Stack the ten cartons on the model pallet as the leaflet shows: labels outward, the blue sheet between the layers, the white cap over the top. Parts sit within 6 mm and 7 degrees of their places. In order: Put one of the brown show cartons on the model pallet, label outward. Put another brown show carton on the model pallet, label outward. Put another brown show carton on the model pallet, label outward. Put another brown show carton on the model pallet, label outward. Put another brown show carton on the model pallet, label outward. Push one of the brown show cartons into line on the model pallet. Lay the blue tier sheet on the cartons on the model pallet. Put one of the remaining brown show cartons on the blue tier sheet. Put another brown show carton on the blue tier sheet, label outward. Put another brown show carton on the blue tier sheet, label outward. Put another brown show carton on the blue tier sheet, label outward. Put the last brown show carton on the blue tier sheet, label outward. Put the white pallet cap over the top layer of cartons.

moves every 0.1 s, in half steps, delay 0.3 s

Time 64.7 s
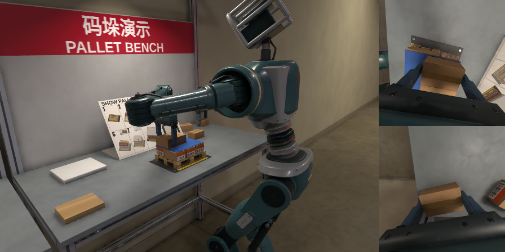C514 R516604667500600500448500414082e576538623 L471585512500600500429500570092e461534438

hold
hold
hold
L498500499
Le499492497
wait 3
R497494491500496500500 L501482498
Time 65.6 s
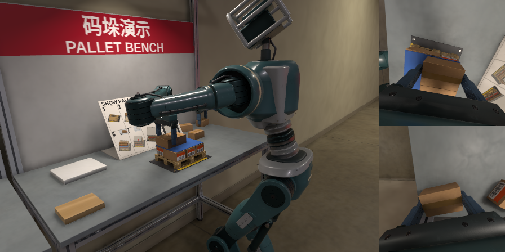C514 R516604667500600500448500414082e576539623 L470585512500600500429500570091e461533438

R495484478500494500500e516486508 L501462496500504500500
R492468457500488500500 L499446490500510500500
R490454436500482500500 L500446486500516500500
R483442410500474500500 L500464481500524500500
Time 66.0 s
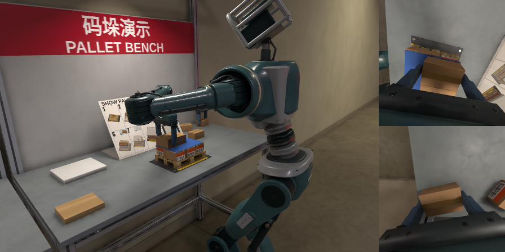C514 R516603667500600500449500414082e577538623 L470584512500600500429500570091e461532438

R477434389498468499500 L500486474500534500500
R474432368498464499500 L499498468500542500500
R475432357498460499500e499472502 L500502464500546500500
R472432353498458499500e485470497 L499502461500548500500
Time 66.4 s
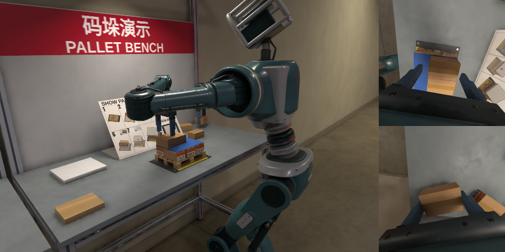C514 R513593651500600501463501407082e585533626 L470573509500600500439500580091e462528434

R471436354498458499500e465476491 L499502461500548500500
R468446355498460499500e454482486 L499500461500550500500
R469458353497458501500e441482480 L498500463500550500500
R472474353498458499500 L497500460500550500500
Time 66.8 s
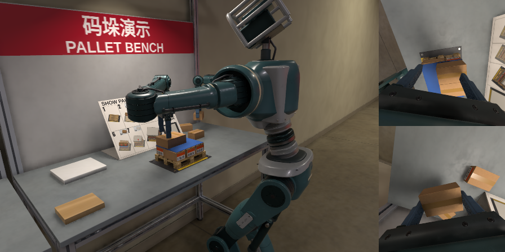C514 R508579622500600501490501400082e582528626 L470573501500600501469499595091e465528426

R471486354500458500500 L497500460500548500500
R471496354500460500500 L497500460499548502500
R471498354500460500500 L499500461499550502500
R471500354497458501500e414496441 L499500461500550500500
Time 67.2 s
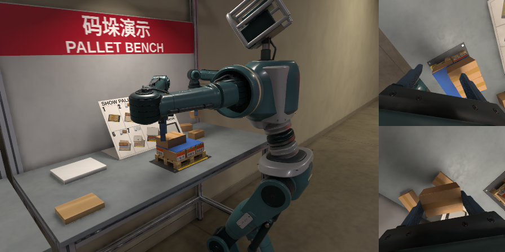C514 R503572596500600500516500401082e572526623 L470573494500600501500499600091e469528419

R473498355497458501500e415494432 L499500461500550500500
R475498364500462500500e421492424 L498500463500546500500
R476500376500466500500 L499500466500542500500
R478500399499472502500 L500500471500536500500
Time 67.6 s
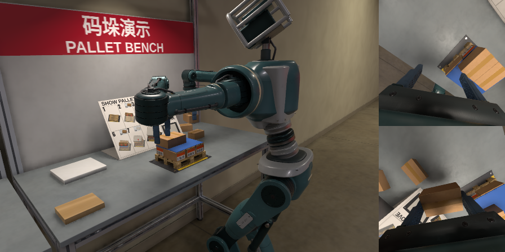C514 R497572566500600500544500410082e555525612 L470573486500600501535500594091e474527411

R484500422499478502500 L500500478498528499500
R489500447499486502500 L500500486498520499500
R493500467500490500500 L498500492500512500500
R497500486
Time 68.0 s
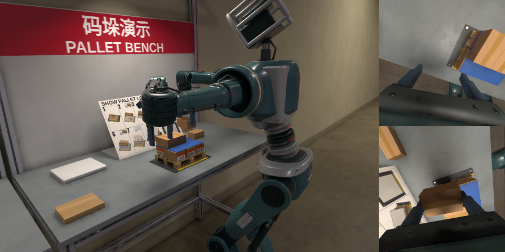C514 R492572540500600500565500424082e540525597 L469574479500600501561499579091e480525404

R501500496 L499500497
hold
L500500500
R500502500
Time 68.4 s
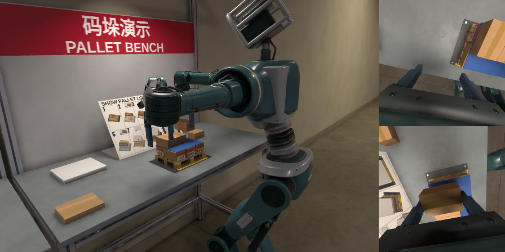C514 R490571532500600500571500430082e536524591 L469574477500600501569500572091e482525403

R500516500
R502534501
R501546503
R501548503
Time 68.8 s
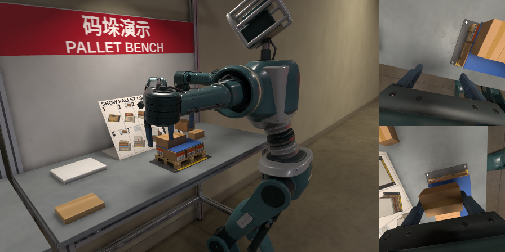C514 R490572532500600500571500430082e536525591 L469574477500600500569500573091e482525403

R498538499
R496526495
R496514495
R497508498
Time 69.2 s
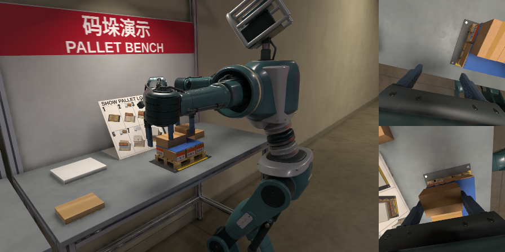C514 R490581532500600500571500430082e537530591 L469574477500600500569500573091e482525403

R498504499
R498502499498500499514
R499500497500500500509
hold
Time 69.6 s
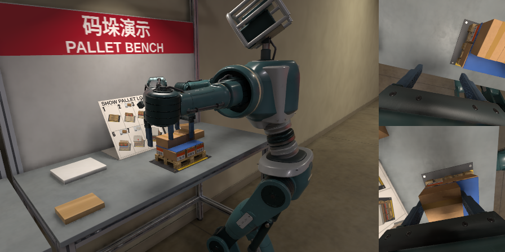C514 R490584532500600500571500430082e536531590 L469573477500600500569500573091e482525403

R500500500500500500500
hold
hold
hold
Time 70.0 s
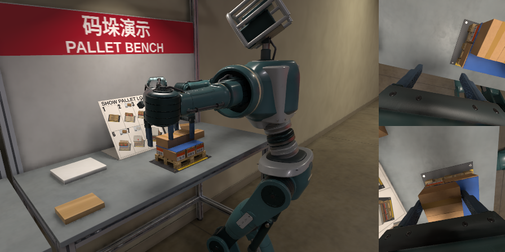C514 R489584531500600500571500430091e536531590 L469574477500600500569500573091e482525403

R503480502 L503500509500500500518
R507460507500502500500e503474509 L508498524
R515446517500504500500e512468522 L514498548
R529446529500506500500e520470535 L519496570
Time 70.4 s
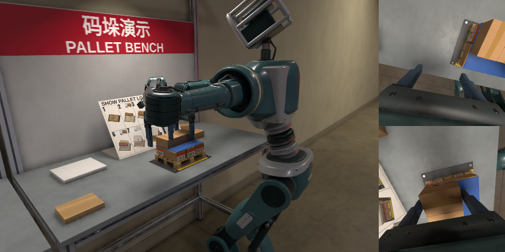C514 R489584531500600500571500430091e536531590 L469574477500600500569500573092e482525403

R545464541500508500500 L527496597e426510598
R556486553500512500500 L534496616e422508626
R565498564500514500500 L539496631
R571500570500516500500 L539496638
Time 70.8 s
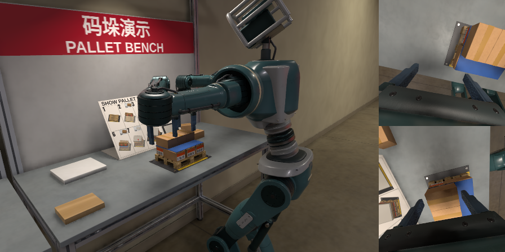C514 R493575535500600500569500428091e538526594 L472573485500600500569500573109e474527411

R574502573500516500500 L541498642
R577504577499516497500 L544500641
R578502578499516497500 L543500643
R578500575501516498500e599496557 L540504643
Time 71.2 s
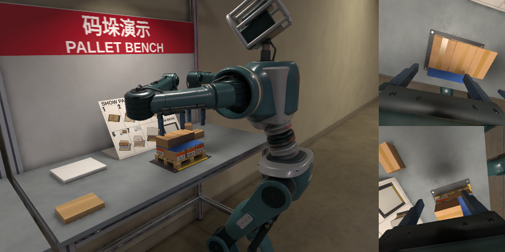C514 R507573549499600500561501421091e554527611 L480572515500600500569500573109e458529448

R578500575501514498500 L540514643
R575502575501514498500 L541526642
R575504575500516500500 L541540642
R575502575500516500500 L539550641
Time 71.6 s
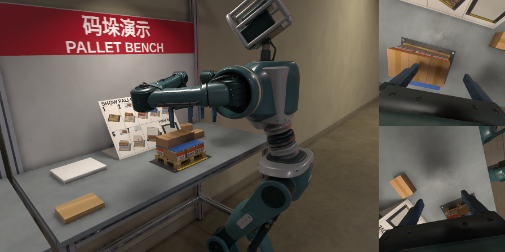C514 R524573565499600500551500414091e574527624 L489573544500600499569500573109e460529480

R574500573499516497500 L537558634
R569500569499514497500 L533562625502502501500
R559500560500512500500 L526554606
R548500548500510500500 L522546586
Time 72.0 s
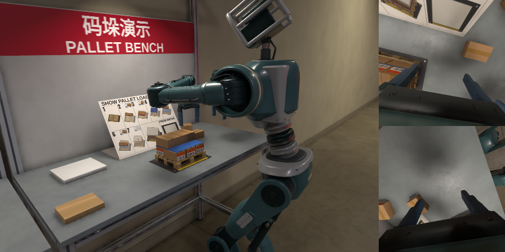C514 R537574579499600500543500410091e593527628 L496580570500600499569500573109e469531501

R532498531501506498500 L514530559
R518498519501504498500 L505520537
R509500508 L498510518
hold
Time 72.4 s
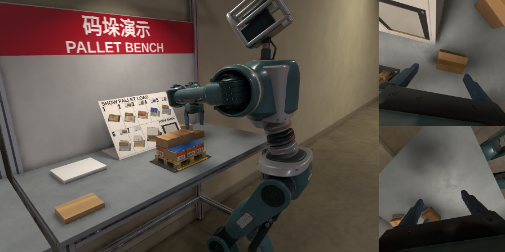C514 R550573591499600499534500406091e615527628 L503590592500600499569501572109e486535520

R500500500
hold
hold
hold
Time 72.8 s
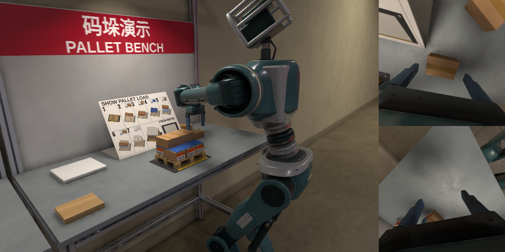C514 R553573594500600500533500406091e619527627 L504593597500600500569500572109e492536523

L500520500500500500490
L498538499500500500486e501512498
L498546499
L499540502500498500491
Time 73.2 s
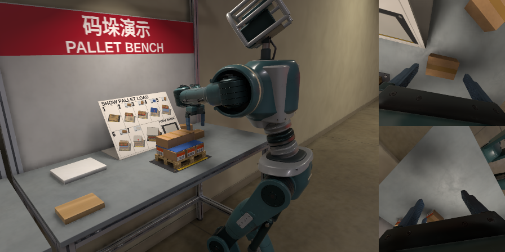C514 R552573594500600500533500406091e619527627 L504594597500600500569500572109e492537523

L502530501
L500518500500500500500
L500508500
hold
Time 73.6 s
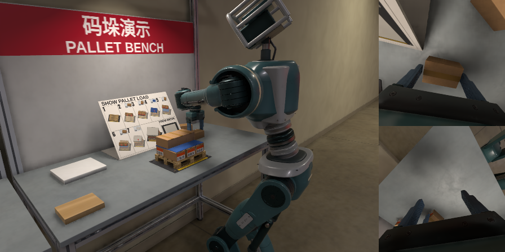C514 R552573594500600500533500406091e619527628 L504602597500600500569500573090e492539523

hold
L500500500500500500488
hold
hold
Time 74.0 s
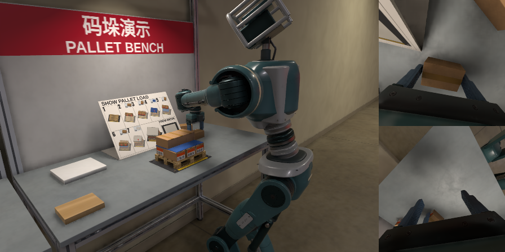C514 R552573594500600500533500406091e619527628 L504604597500600500569500572090e493541523

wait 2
L501500498500500500494
hold
L500500500
hold
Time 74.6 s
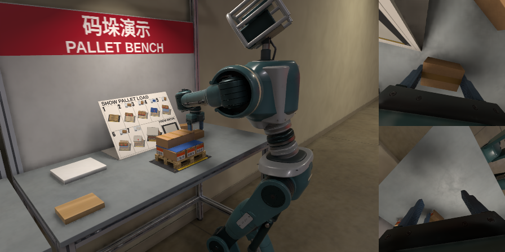C514 R552573594500600500533500406091e619527628 L504604597500600500569500572082e493541523

hold
R492500504500500500490 L502490489500490500500
R483502511 L502476475500478500500
R471502519e482498505 L502452453500460500500
R458504527e468496505 L504434431500440500500
R441506538 L503420408500418500500
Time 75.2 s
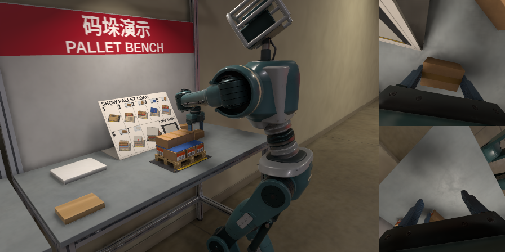C514 R551573594500600500533500405084e618527628 L504602596500600500565500576082e490540521

R429512547 L500418390499402497500e425474425
R421516551 L497414381499392497500
R419522554 L496414375497386498500
R417528558 L490424374497384498500e443458408
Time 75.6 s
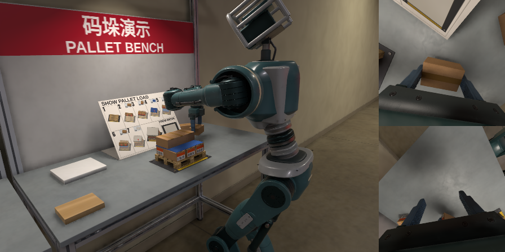C514 R544574600500600500533500406081e612527629 L505591583499600501532499595082e479537512

R415534557 L484438375497384498500e449450402
R415536557 L480462374498384499500e456466392
R415534557e427510488 L474482375498384499500
R415534557 L467494378498382499500
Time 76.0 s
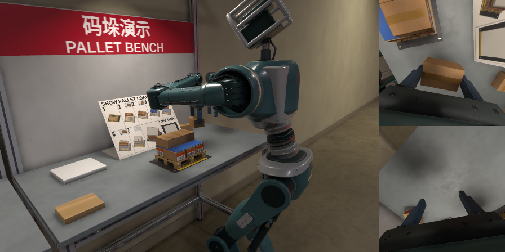C514 R525579612501600499533499406081e596530629 L503572555500600501446499584082e463528489

R415532557 L462496379499382497500
R416532555 L458502382498386496500
R419526554 L458500386499390497500
R429520547 L459502402498402499500
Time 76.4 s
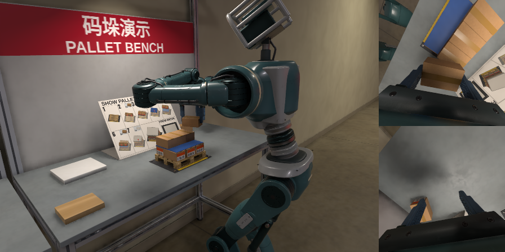C514 R509585622501600499533499406081e584532626 L498569533499600501404499527082e458526471

R441516538 L464504419498420499500
R458510527 L472512444498446499500
R475506517 L483520465498466499500
R487502508 L492516483499484502500
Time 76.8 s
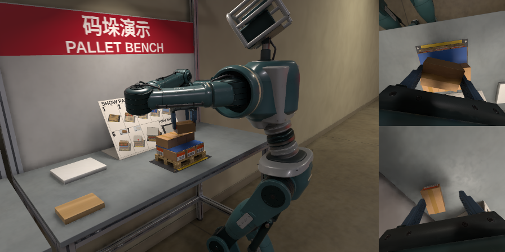C514 R492592634501600499533499406081e563534617 L489569508500600501416500446082e461526437

L498506496499494502500
R499500502 L500500500
hold
R500500500500500500490 L500500500
